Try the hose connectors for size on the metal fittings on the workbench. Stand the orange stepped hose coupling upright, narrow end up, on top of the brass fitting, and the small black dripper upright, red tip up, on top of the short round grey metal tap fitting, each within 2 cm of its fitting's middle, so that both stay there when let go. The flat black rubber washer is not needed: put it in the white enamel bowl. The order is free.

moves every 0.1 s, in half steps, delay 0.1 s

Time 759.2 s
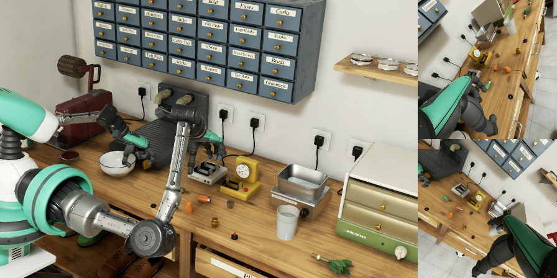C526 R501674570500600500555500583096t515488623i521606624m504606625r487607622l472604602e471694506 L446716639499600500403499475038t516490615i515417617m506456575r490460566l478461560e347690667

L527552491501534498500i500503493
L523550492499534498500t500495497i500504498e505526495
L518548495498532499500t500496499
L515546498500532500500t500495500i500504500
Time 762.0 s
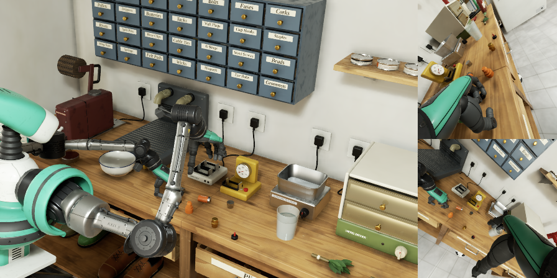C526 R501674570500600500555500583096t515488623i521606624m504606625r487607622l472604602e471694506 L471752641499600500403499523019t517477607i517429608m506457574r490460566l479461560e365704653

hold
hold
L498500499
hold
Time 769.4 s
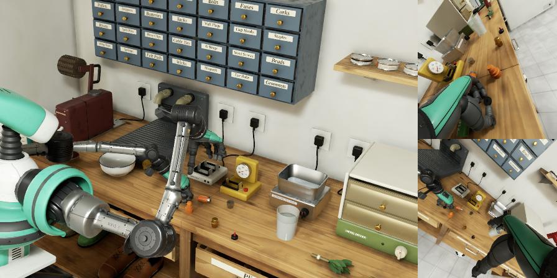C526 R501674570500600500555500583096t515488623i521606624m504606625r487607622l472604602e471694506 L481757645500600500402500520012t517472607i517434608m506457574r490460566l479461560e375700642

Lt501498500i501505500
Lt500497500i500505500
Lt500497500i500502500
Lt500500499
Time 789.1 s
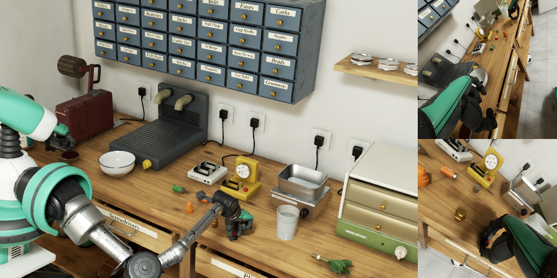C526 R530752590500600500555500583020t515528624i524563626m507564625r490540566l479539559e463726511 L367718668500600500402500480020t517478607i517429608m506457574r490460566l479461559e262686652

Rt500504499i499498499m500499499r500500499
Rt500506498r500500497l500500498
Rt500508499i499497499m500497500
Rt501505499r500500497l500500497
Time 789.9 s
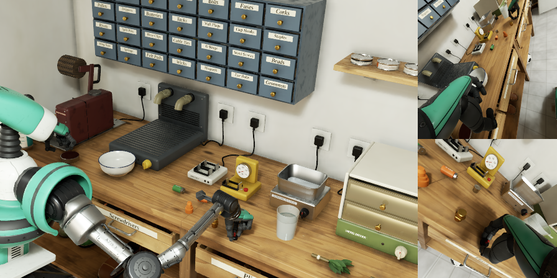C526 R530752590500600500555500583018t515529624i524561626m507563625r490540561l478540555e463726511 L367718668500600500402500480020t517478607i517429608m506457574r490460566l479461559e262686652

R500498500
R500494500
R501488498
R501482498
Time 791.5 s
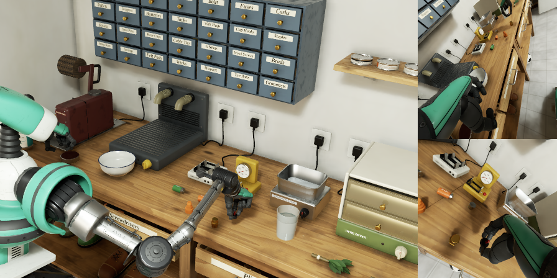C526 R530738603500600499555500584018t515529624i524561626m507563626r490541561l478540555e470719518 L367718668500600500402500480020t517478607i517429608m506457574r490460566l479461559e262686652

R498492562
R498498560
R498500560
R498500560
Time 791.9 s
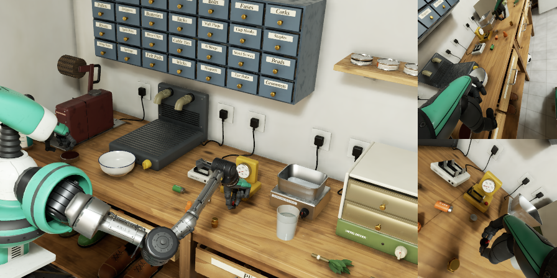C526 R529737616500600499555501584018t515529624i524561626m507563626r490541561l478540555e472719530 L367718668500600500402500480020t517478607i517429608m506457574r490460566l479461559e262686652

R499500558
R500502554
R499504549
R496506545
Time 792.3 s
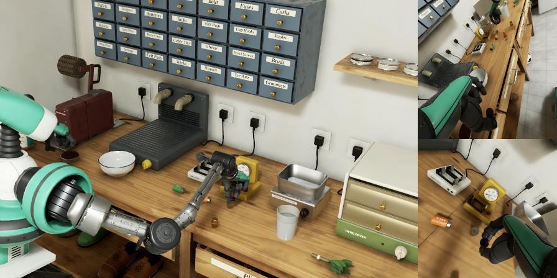C526 R529737628500600499555501584018t515529624i524561626m507563626r490541561l478540555e473719542 L367718668500600500402500480020t517478607i517429608m506457574r490460566l479461559e262686652

R498512537
R500518529t500504499i500498499m499497498
R500522521
R500522515
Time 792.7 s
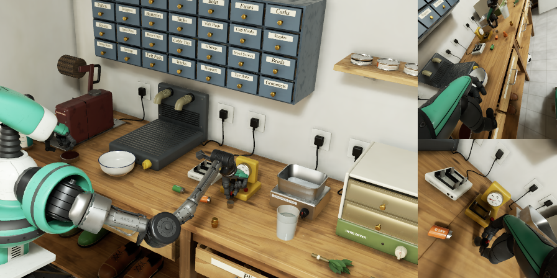C526 R529741636500600500555500584018t515529624i524561625m506562625r490541561l478540555e472720549 L367718668500600500402500480020t517478607i517429608m506457574r490460566l479461559e262686652

hold
R499502502
hold
hold
R500502500
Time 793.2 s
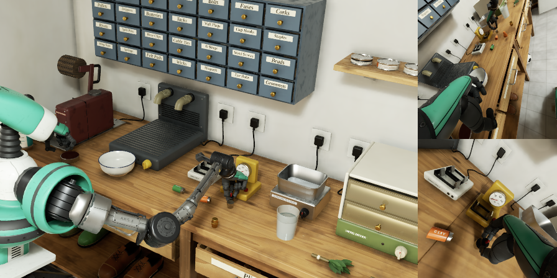C526 R529743637500600500555500583017t515529624i524560625m506563625r490541561l478540555e472720551 L367718668500600500402500480020t517478607i517429608m506457574r490460566l479461559e262686652

R498506501
R498510501
R500510500t499505499r500501499
R500508500l500500499
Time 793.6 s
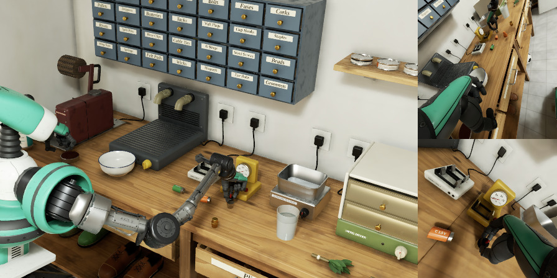C526 R529745637500600500555500583017t515529624i524560625m506563625r490541561l478540555e471721551 L367718668500600500402500480020t517478607i517429608m506457574r490460566l479461559e262686652

R500506500
R500506500
R500504500
R500504500
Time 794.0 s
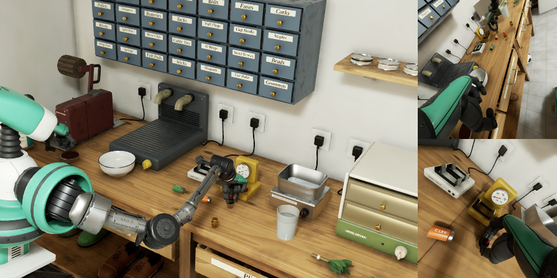C526 R529746638500600500555500583017t515529624i524560625m506563625r490542560l478540554e471722550 L367718668500600500402500480020t517478607i517429608m506457574r490460566l479461559e262686652

Rt500505499r500500499
R500502500
R500502500
R500504500
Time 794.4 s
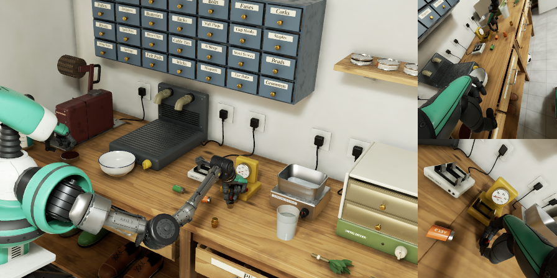C526 R529747638500600500555500583017t515529624i524560625m506563625r490542559l478540554e471722550 L367718668500600500402500480020t517478607i517429608m506457574r490460566l479461559e262686652

R498504499
R498504499
R500498500
hold
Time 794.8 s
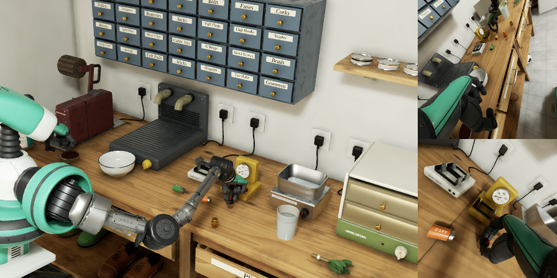C526 R529747638500600500555500583017t515530624i524560625m506563625r490542559l478540554e471722550 L367718668500600500402500480020t517478607i517429608m506457574r490460566l479461559e262686652

R500500500
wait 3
Rt500503499m500498499
Rt500501500i500499500m500499500
Rt500499500i500501500m500501500
Rt500498500i500502500m500502500
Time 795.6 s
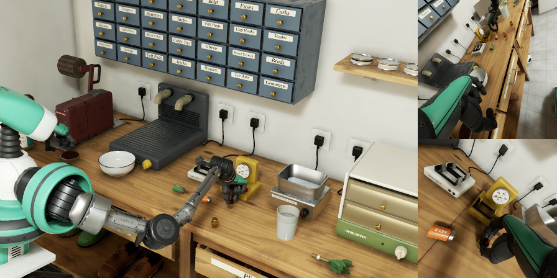C526 R529747638500600500555500583018t515529624i524560625m506563625r490542559l478540554e471722550 L367718668500600500402500480020t517478607i517429608m506457574r490460566l479461559e262686652

Rm500502500
Ri500502500
Rt500496500i500507500m500504500r500500502l500500501
Ri500508500m500505500r500498503l500500502
Rr500498503
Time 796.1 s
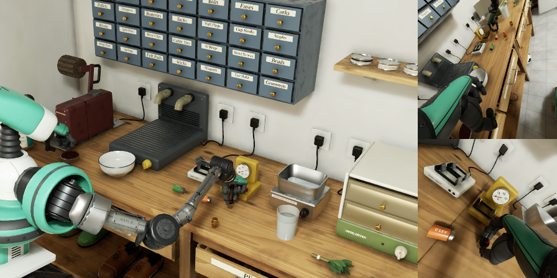C526 R529747638500600500555500583023t515527624i524564625m506566625r490542560l478540554e471722550 L367718668500600500402500480020t517478607i517429608m506457574r490460566l479461559e262686652

Rr500499503l500500502
Rt500495500i500505500m501504500
Rm501504500r500500502l500500502
Rr500500502l501499503
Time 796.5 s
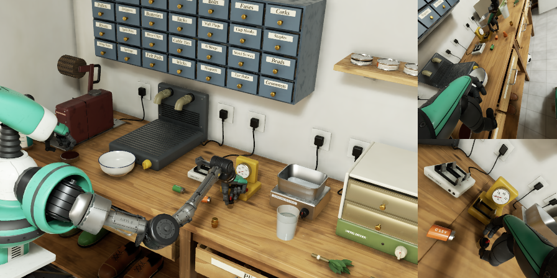C526 R529747638500600500555500583033t515523624i524571625m506571625r490540564l478540557e471722550 L367718668500600500402500480020t517478607i517429608m506457574r490460566l479461559e262686652

hold
hold
hold
R500494500i500501500m500501500
R500486500t501498500i500502500m500502500
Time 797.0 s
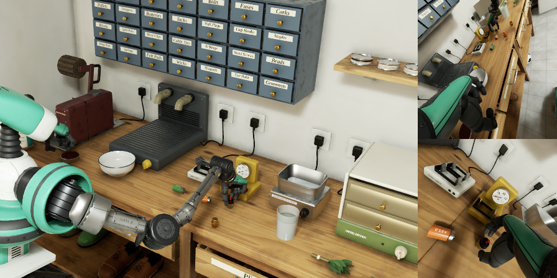C526 R529747638500600500555500583040t514519624i524574625m507574625r490540566l479539560e471722550 L367718668500600500402500480020t517478607i517429608m506457574r490460566l479461559e262686652

R500478500
R501472502t500498500i500502500m500502500
R501468502
R498468499
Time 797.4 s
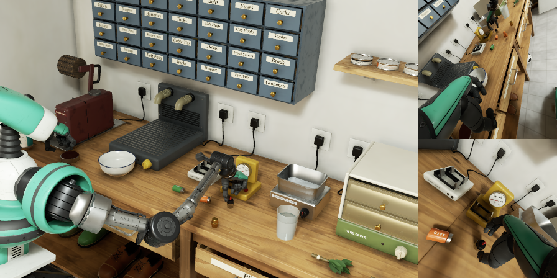C526 R529742638500600500555500583044t515517624i524576625m507576625r490540566l479539560e472720551 L367718668500600500402500480020t517478607i517429608m506457574r490460566l479461559e262686652

R492470498
R485472496
R477472494
R468476489
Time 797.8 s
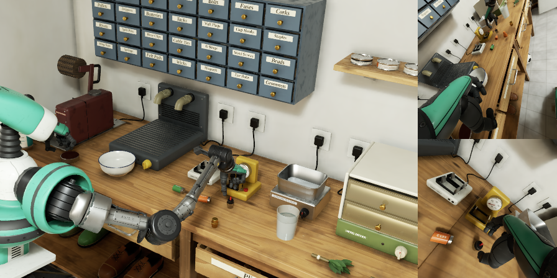C526 R527736638500600500555500583045t515517624i524577625m507577625r490540566l479539560e472719551 L367718668500600500402500480020t517478607i517429608m506457574r490460566l479461559e262686652

R458484488
R447492488t500499500i500501500m500501500
R442498484
R439498481
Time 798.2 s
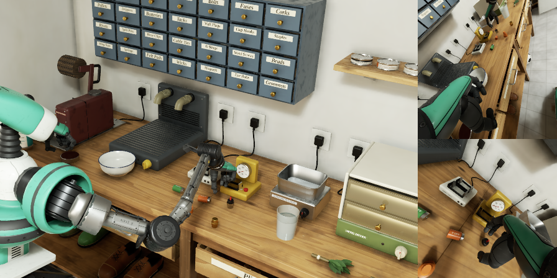C526 R517733635501600500555500583046t515517624i524577625m507577625r490540566l479539560e472721546 L367718668500600500402500480020t517478607i517429608m506457574r490460566l479461559e262686652

R435498480
R436500483
R442504486
R447510488t500499500
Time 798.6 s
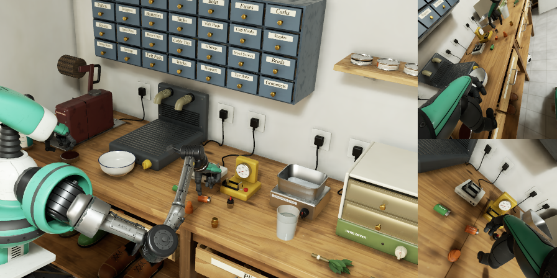C526 R503733631501600500555499583046t515516624i524578625m507578625r490540566l479539560e471724539 L367718668500600500402500480020t517478607i517429608m506457574r490460566l479461559e262686652

R453518489
R459526491
R465528492
R473524493
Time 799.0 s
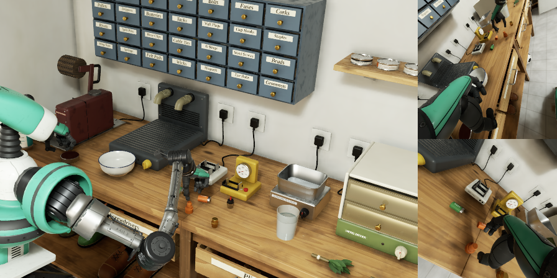C526 R493737629500600500555500583047t515516624i524578625m507578625r490540566l479539560e469726534 L367718668500600500402500480020t517478607i517429608m506457574r490460566l479461559e262686652

R487514496
hold
hold
hold
R500506500
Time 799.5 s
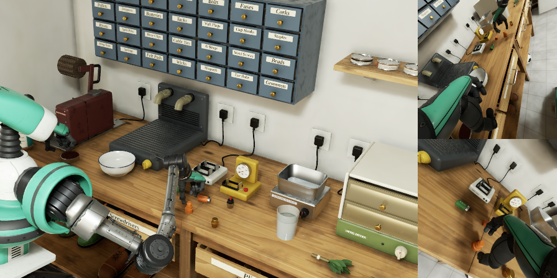C526 R491740628500600500555500583047t515516624i524578625m507578625r490540566l479539560e468728532 L367718668500600500402500480020t517478607i517429608m506457574r490460566l479461559e262686652

R500512500t500501500
R500518500
R499522502
R499526502t500504500i499498500m499498500l500500499
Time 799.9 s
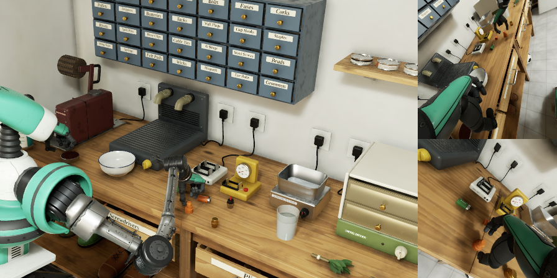C526 R491742628500600500555500583047t515516624i524578625m507578625r490540566l479539560e468728531 L367718668500600500402500480020t517478607i517429608m506457574r490460566l479461559e262686652

R498530499t500501500i500498500l501500500
R501528498t500503500l500500499
R501524498t500499500l500500501
R501518498
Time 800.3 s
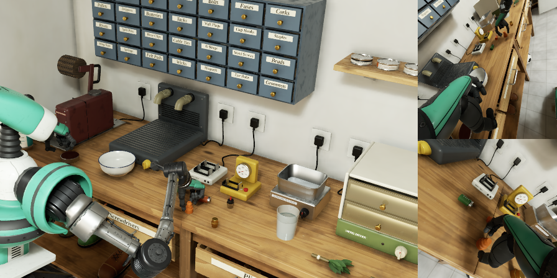C526 R491749628500600500555500583043t515518624i524576625m506576625r490540566l479539559e466730529 L367718668500600500402500480020t517478607i517429608m506457574r490460566l479461559e262686652

R501516498t500499500
hold
R500502500
hold
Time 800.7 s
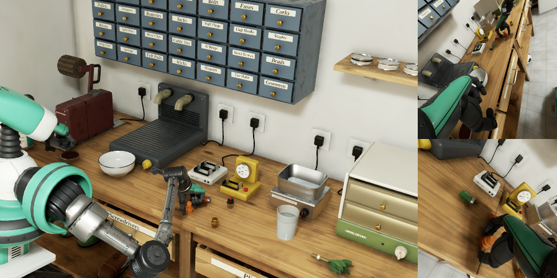C526 R491752628500600500555500583043t515518624i524576625m506576625r490540566l479539560e465731528 L367718668500600500402500480020t517478607i517429608m506457574r490460566l479461559e262686652

hold
Rt500505500i500496500m500496500
hold
Ri500496500m501496500
Rt500503500i500496500m501496500
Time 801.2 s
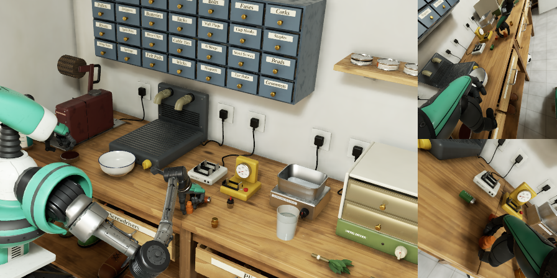C526 R491752628500600500555500583036t515522624i524572625m506572625r490540566l479539560e465731528 L367718668500600500402500480020t517478607i517429608m506457574r490460566l479461559e262686652

Rt500503500i500496500m500496500
Rt500503500i500496500m500496500
Rt500504500i500496500m500496500
Rt500504500i500496500m500496500
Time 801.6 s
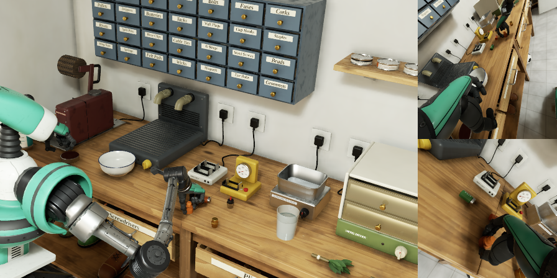C526 R491752628500600500555500583028t515525624i524568625m506568625r490540566l479539560e465731528 L367718668500600500402500480020t517478607i517429608m506457574r490460566l479461559e262686652

Rt500501500i500496500m500498500
Rt500499500i500496500m500501500
Rt500502500i499500500m500499500l500500499
Rt501508499i499499500m500497499r500501499l500500498
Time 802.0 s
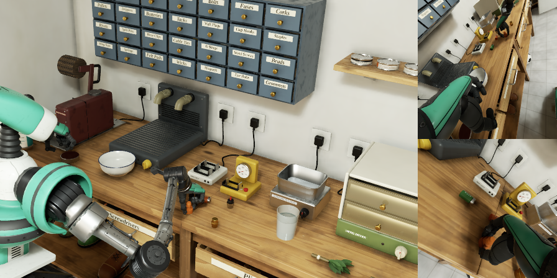C526 R491752628500600500555500583026t515524624i524564625m506567625r490540566l479539560e465731528 L367718668500600500402500480020t517478607i517429608m506457574r490460566l479461559e262686652

Rt501508499i499500500r500500497l500500497
Rt500506499i500498500
Ri500497499m500496499r500500497l501500497
hold
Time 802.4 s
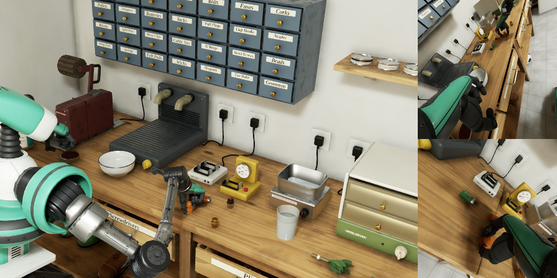C526 R491752628500600500555500583024t515527625i524565626m507567625r491540563l479539557e465731528 L367718668500600500402500480020t517478607i517429608m506457574r490460566l479461559e262686652

Rr499501498l500501498
Rr499501498
Rt500506499l500501499
R500498500r500501498
R500494500l500500499
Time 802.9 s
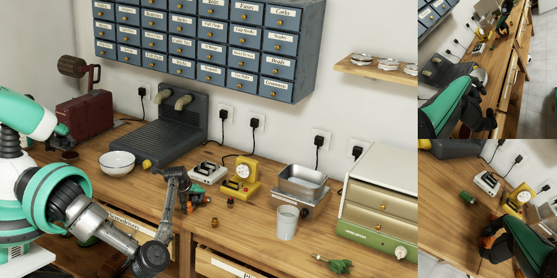C526 R491752628500600500555500583024t515526625i524565625m507566625r490541560l478540555e465731528 L367718668500600500402500480020t517478607i517429608m506457574r490460566l479461559e262686652

R500490500
R500486500
R499482502t500507498
R499480502l501501499
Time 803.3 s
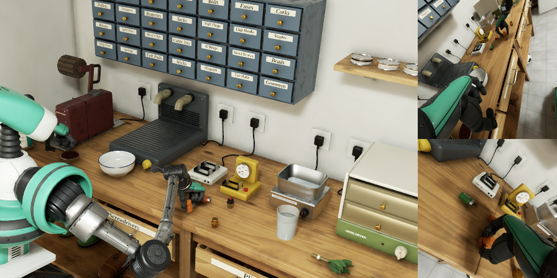C526 R491750628500600500555500583024t515526625i524565625m507566626r490542559l478540554e466731529 L367718668500600500402500480020t517478607i517429608m506457574r490460566l479461559e262686652

R502478499
R506476493r500501499
R509472488m499495498
R512468485
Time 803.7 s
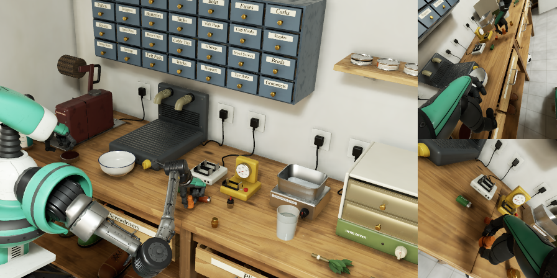C526 R492745628500600500555500583024t515527624i524565625m507566626r490542558l479541553e467729530 L367718668500600500402500480020t517478607i517429608m506457574r490460566l479461559e262686652

R515470481
R521476477
R528480473
R534484466
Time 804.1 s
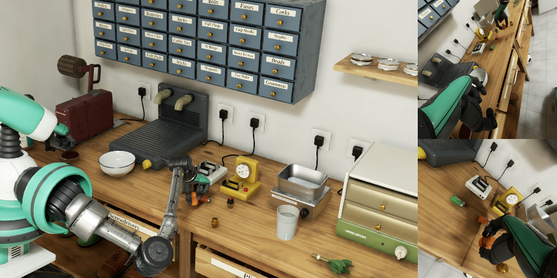C526 R496739623500600500555500584024t515527624i524565625m506566625r490542558l479541553e468726528 L367718668500600500402500480020t517478607i517429608m506457574r490460566l479461559e262686652

R538486461
R540488461
R541492466
R540498469
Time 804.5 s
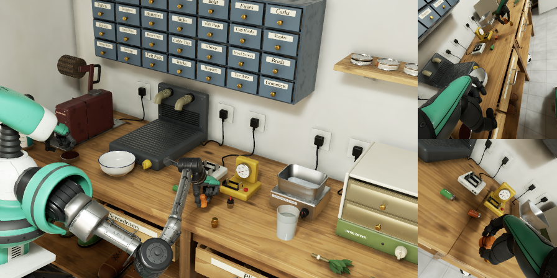C526 R504736615500600500555500584024t515527624i524565625m506566625r490542558l479541553e469723522 L367718668500600500402500480020t517478607i517429608m506457574r490460566l479461559e262686652

R535504470
R531508471
R525510476
R522510479
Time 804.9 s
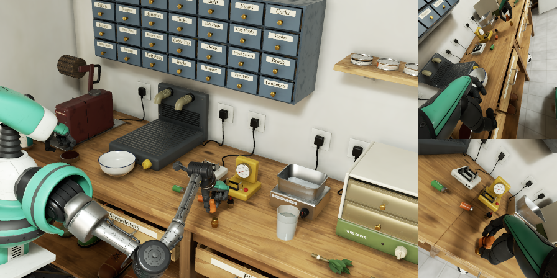C526 R511737609500600500555500584024t515527624i524565625m506566625r490542558l479541553e468722517 L367718668500600500402500480020t517478607i517429608m506457574r490460566l479461559e262686652

R516506486
hold
hold
hold
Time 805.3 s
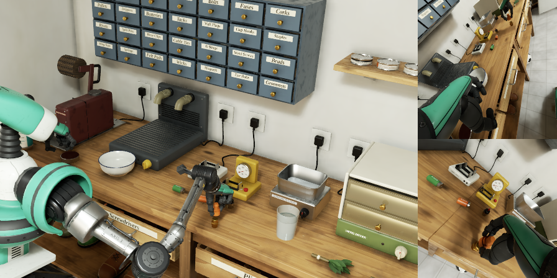C526 R514739606500600500555500583024t515527624i524565625m506566625r490542558l479541553e467722516 L367718668500600500402500480020t517478607i517429608m506457574r490460566l479461559e262686652

R498504499
R499508498
R499510498
R500510500
R500508500
